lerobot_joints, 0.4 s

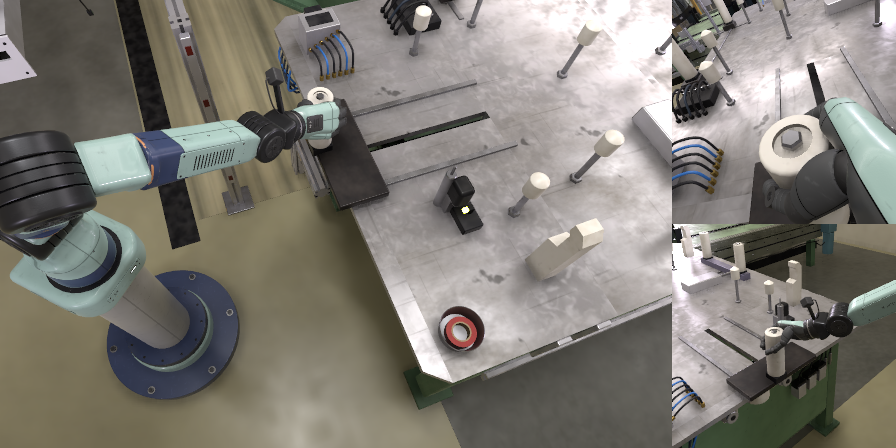R joints 3 37 58 108 138 7 -108, 369 499 968, -35 74 -57, 90 43 -1, 23, tips 16 25 122, 20 60 123, 4 67 124, -13 78 121, -27 79 109. Camera 660 -121 1739, -16 42 -90, 91 42 4
{"j1.pos": 2.6, "j2.pos": 36.7, "j3.pos": 57.7, "j4.pos": 108.4, "j5.pos": 137.5, "j6.pos": 6.5, "j7.pos": -107.6, "grip.pos": 24, "thumb_x.pos": 16.4, "thumb_y.pos": 25.5, "thumb_z.pos": 122.4, "index_x.pos": 20.2, "index_y.pos": 60.0, "index_z.pos": 122.6, "middle_x.pos": 4.3, "middle_y.pos": 66.7, "middle_z.pos": 123.5, "ring_x.pos": -12.7, "ring_y.pos": 78.4, "ring_z.pos": 121.1, "little_x.pos": -27.3, "little_y.pos": 78.8, "little_z.pos": 109.0}

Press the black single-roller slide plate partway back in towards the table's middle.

{"j1.pos": -4.9, "j2.pos": 50.3, "j3.pos": 58.2, "j4.pos": 89.0, "j5.pos": 130.3, "j6.pos": -4.3, "j7.pos": -107.7, "grip.pos": 9, "thumb_x.pos": 17.4, "thumb_y.pos": 48.0, "thumb_z.pos": 116.5, "index_x.pos": 20.2, "index_y.pos": 57.0, "index_z.pos": 121.6, "middle_x.pos": 4.3, "middle_y.pos": 63.6, "middle_z.pos": 122.5, "ring_x.pos": -12.7, "ring_y.pos": 73.2, "ring_z.pos": 121.1, "little_x.pos": -27.4, "little_y.pos": 75.6, "little_z.pos": 109.0}
